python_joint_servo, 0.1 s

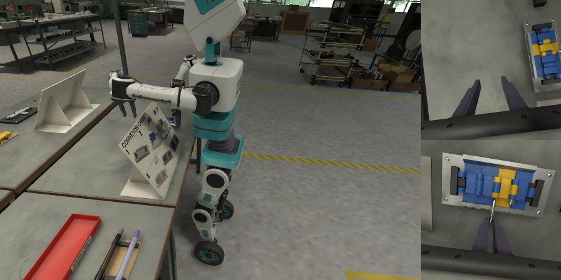R joints 85 36 -103 131 -104 81 -92, 294 -110 38, 0 0 -100, 16 -99 0, 11. L joints 96 14 -103 69 107 -67 -28, 556 -2 113, 4 -26 -96, -99 -16 0, 51. Torso joints 405. Base. Camera -179 1039 736, 19 -82 -55, -97 -25 5
right.servo_j([1.476, 0.621, -1.801, 2.291, -1.820, 1.409, -1.604])
right.gripper.move(0.011)
left.servo_j([1.674, 0.237, -1.804, 1.209, 1.868, -1.174, -0.497])
left.gripper.move(0.051)
torso.move(0.405)
base.move(0.000, 0.000, 0.000)

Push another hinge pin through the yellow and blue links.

right.servo_j([1.478, 0.620, -1.799, 2.276, -1.814, 1.406, -1.627])
right.gripper.move(0.000)
